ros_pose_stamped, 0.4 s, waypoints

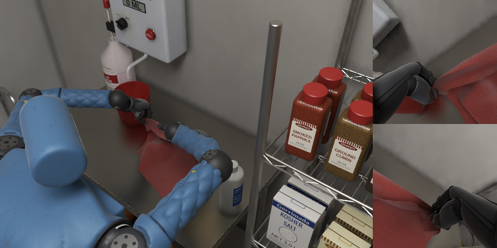R 592 -1 1020, 4 -1 -100, 98 -17 4, 0, tips 17 39 123, 24 55 125, 6 55 125, -13 48 121. L 592 285 1019, 4 1 -100, -99 -11 -4, 0, tips 17 -42 121, 25 -59 124, 6 -57 124, -13 -55 122. Camera -200 -662 2116, 55 49 -68, 64 -77 -4
right_pose: {position: {x: 0.5922, y: -0.0012, z: 1.0205}, orientation: {x: 0.765, y: 0.644, z: 0.012, w: 0.018}}
right_gripper: {position: 0.0000}
right_thumb: {thumb_x: 0.0174, thumb_y: 0.0388, thumb_z: 0.1226}
right_index: {index_x: 0.0242, index_y: 0.0546, index_z: 0.1249}
right_middle: {middle_x: 0.0056, middle_y: 0.0555, middle_z: 0.1250}
right_ring: {ring_x: -0.0127, ring_y: 0.0480, ring_z: 0.1210}
left_pose: {position: {x: 0.5924, y: 0.2849, z: 1.0192}, orientation: {x: -0.746, y: 0.665, z: -0.010, w: 0.016}}
left_gripper: {position: 0.0000}
left_thumb: {thumb_x: 0.0175, thumb_y: -0.0424, thumb_z: 0.1212}
left_index: {index_x: 0.0246, index_y: -0.0588, index_z: 0.1242}
left_middle: {middle_x: 0.0056, middle_y: -0.0573, middle_z: 0.1239}
left_ring: {ring_x: -0.0133, ring_y: -0.0551, ring_z: 0.1216}

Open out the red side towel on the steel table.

right_pose: {position: {x: 0.6513, y: -0.0054, z: 0.9745}, orientation: {x: 0.730, y: 0.683, z: 0.018, w: 0.020}}
right_thumb: {thumb_x: 0.0204, thumb_y: 0.0661, thumb_z: 0.1099}
right_index: {index_x: 0.0222, index_y: 0.0361, index_z: 0.1165}
right_middle: {middle_x: 0.0056, middle_y: 0.0454, middle_z: 0.1199}
right_ring: {ring_x: -0.0128, ring_y: 0.0483, ring_z: 0.1209}
left_pose: {position: {x: 0.6508, y: 0.2796, z: 0.9737}, orientation: {x: -0.736, y: 0.677, z: -0.013, w: 0.016}}
left_thumb: {thumb_x: 0.0204, thumb_y: -0.0647, thumb_z: 0.1104}
left_index: {index_x: 0.0236, index_y: -0.0424, index_z: 0.1174}
left_middle: {middle_x: 0.0056, middle_y: -0.0502, middle_z: 0.1205}
left_ring: {ring_x: -0.0133, ring_y: -0.0533, ring_z: 0.1210}
